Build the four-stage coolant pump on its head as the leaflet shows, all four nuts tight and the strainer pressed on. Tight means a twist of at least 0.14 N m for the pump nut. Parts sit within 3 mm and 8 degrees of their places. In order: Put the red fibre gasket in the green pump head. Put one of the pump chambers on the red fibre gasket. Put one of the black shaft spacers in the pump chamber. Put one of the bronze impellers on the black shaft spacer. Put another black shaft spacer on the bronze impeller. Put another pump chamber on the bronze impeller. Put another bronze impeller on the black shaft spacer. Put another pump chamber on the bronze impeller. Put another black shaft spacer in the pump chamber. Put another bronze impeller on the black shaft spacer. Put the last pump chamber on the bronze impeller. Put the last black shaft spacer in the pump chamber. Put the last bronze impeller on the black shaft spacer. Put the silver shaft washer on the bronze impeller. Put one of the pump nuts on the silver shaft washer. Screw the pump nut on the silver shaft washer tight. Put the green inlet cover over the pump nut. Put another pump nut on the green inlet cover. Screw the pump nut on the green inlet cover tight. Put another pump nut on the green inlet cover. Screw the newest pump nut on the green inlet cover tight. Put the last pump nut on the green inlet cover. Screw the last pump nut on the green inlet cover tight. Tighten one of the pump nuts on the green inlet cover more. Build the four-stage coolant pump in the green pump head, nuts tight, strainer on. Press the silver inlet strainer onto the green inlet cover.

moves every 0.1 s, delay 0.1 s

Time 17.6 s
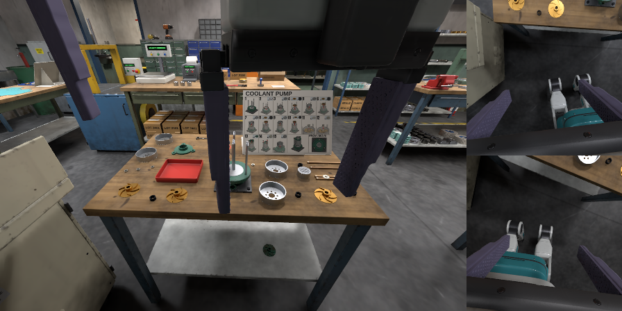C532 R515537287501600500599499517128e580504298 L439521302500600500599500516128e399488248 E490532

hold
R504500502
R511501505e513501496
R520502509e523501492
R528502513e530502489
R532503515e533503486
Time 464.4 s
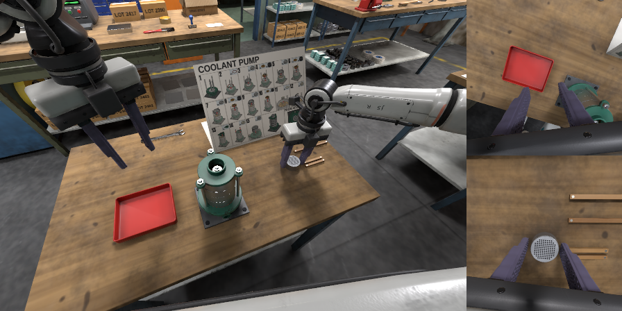C550 R552627345501600501598499521060e606541296 L444575310500600501568500573059e383524270 E493550

L466498487500503500505
L466498489500503501500
L467498490499503501504
L470498491499503500500
L473498492500503500500
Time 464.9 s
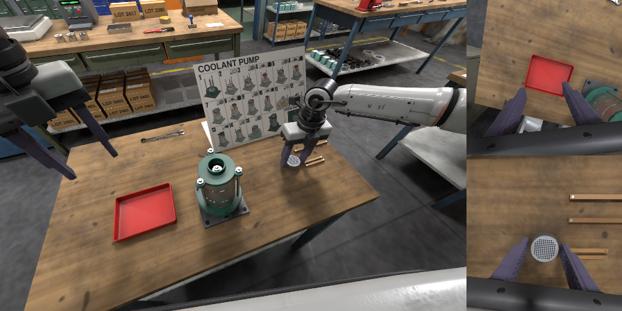C550 R552627345501600501598499521060e606541296 L426574304500600500572500569068e372527256 E493550

L478498493
L485499495500501501500
L492500498
L497500499499500500506
L500500500
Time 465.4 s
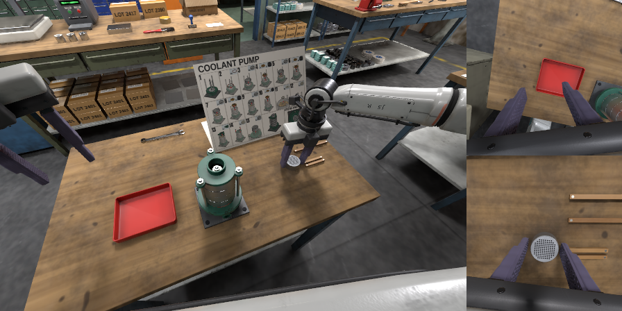C550 R552627345501600501598499521060e606541296 L419573302500600501574500567068e370528250 E493550

hold
hold
L500500500500500501497
hold
hold
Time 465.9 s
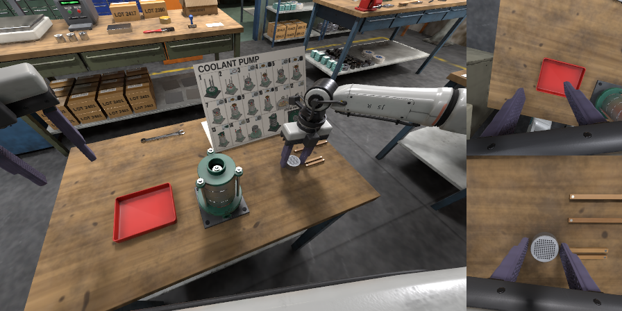C550 R552627345501600501598499521060e606541296 L419573302499600500574501567074e370528250 E493550

R500500500500500500485 L500500500501500500507
hold
hold
hold
hold
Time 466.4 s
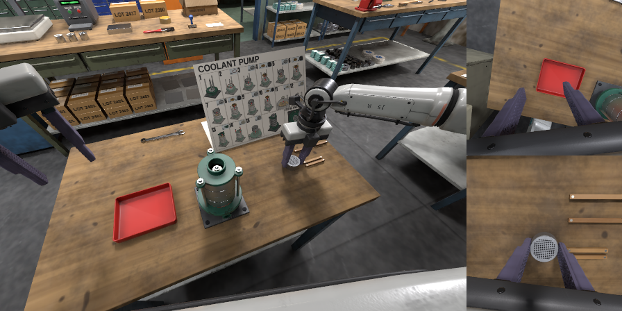C550 R552627345501600501598499521049e606541296 L419573302499600501574500567071e370528250 E493550

hold
R500500500500500500493
R500500500500500500504
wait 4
R501492500
R501483500
R500474500
R500468499
R497466497e500483500
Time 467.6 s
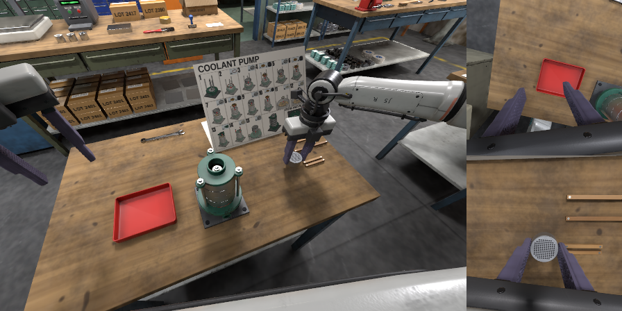C550 R552620345501600501598499521049e607538295 L419573302499600501574500567071e370528250 E493550

R493467496
R487470494499498500500
R484474492499497500500
R480476489500497499500
R477477487500497500500
